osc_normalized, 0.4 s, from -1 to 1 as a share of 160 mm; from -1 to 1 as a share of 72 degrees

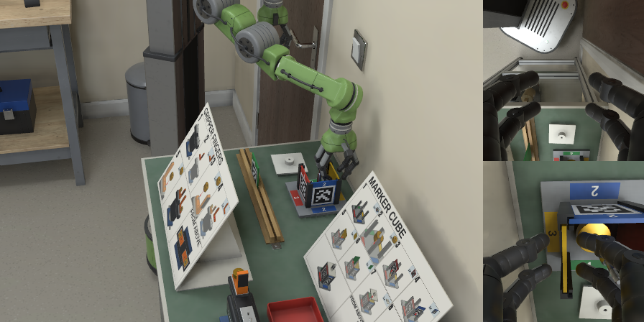R 524 -407 889, 0 1 -100, -86 -50 -1, 26, tips 19 -21 146, 18 21 146, -18 21 146, -18 -21 146. L 227 -37 1041, 0 0 -100, 88 47 0, 49, tips 18 33 146, 18 -33 146, -18 -33 146, -18 33 146. Base. Camera 697 -1882 2025, -23 76 -60, 95 30 2

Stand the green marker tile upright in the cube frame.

[-0.003, -0.004, 0.120, 0.000, 0.000, 0.000, 0.58, 0.000, 0.000, 0.000, 0.000, 0.000, 0.000, 0.000, 0.000, 0.000, 0.000, 0.000, 0.000, 0.000, 0.000, 0.000, 0.000, 0.000, 0.000, 0.22, 0.000, 0.000, 0.000, 0.000, 0.000, 0.000, 0.000, 0.000, 0.000, 0.000, 0.000, 0.000, 0.000, 0.000, 0.000]
